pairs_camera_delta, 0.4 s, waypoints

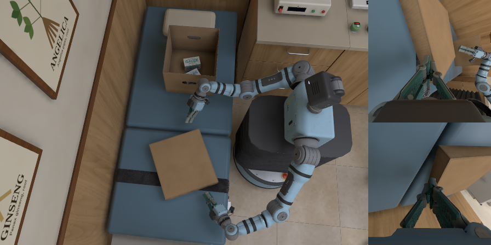R 25 -15 1631, -34 77 53, 45 63 -63, 0. L 121 382 1516, -43 -57 70, 7 -79 -61, 0. Camera 2211, -2 -33 -94

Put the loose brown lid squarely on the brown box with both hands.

R: position x=+3 y=+6 z=+10 rotation rx=+1.3 ry=-3.3 rz=-3.4 | L: position x=+0 y=+0 z=+0 rotation rx=+0.0 ry=-0.1 rz=+0.0
